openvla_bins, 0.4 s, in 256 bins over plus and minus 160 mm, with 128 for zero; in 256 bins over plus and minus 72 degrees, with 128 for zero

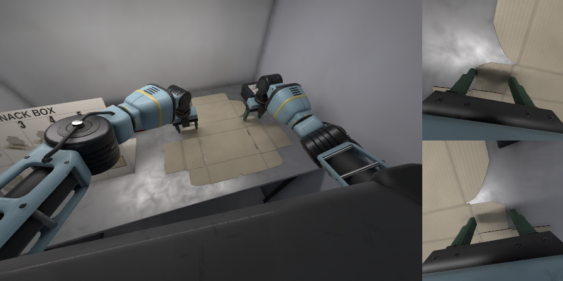R 217 -125 743, -8 49 87, 97 -18 19, 75. L -115 -59 694, 1 47 88, 97 -22 10, 75. Base. Head -11 53. Camera 544, 0 -60 -80

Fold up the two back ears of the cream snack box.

125 133 138 124 129 127 174 129 133 136 124 129 127 174 128 128 128 128 128
